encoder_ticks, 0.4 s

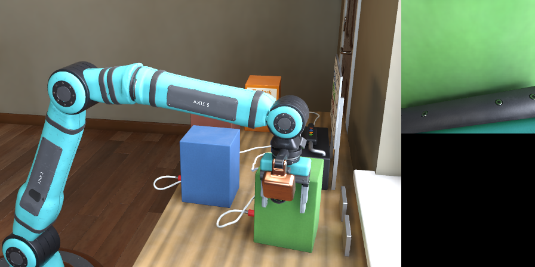R joints 22 20 78 0 83 90, 800 -294 134, 0 0 -100, 93 -36 0, 81. Base. Camera 583 -1279 717, 2 93 -37, 100 -3 -2
2293,2270,2931,2046,2988,3069,81,0,0,2048

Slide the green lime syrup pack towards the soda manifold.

2252,2273,2927,2043,2989,3111,80,0,0,2048
